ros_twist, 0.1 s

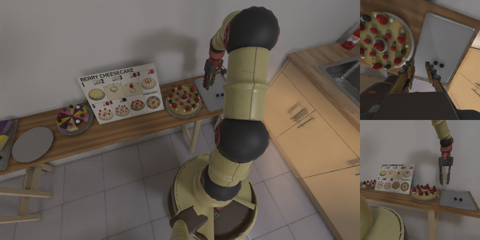R 524 -332 139, 0 1 -100, 12 -99 -1, 32. Base. Camera 35 154 865, 43 -24 -87, -49 -87 0

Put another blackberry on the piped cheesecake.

twist: {linear: {x: -0.060, y: -0.123, z: -0.091}, angular: {x: 0.02, y: 0.07, z: 0.66}}
gripper: {position: 0.032}
cmd_vel: {linear: {x: 0.000, y: 0.000}, angular: {z: 0.00}}
